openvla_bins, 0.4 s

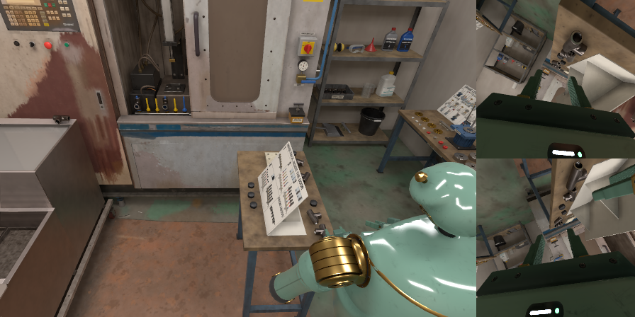R 577 278 1240, -39 -6 92, -92 -7 -39, 45. L 419 318 1269, 8 -20 98, -97 22 13, 51. Base. Camera 1991, 3 -80 -61

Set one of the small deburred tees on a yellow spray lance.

128 128 128 128 128 128 105 126 150 129 109 106 171 118 128 128 128
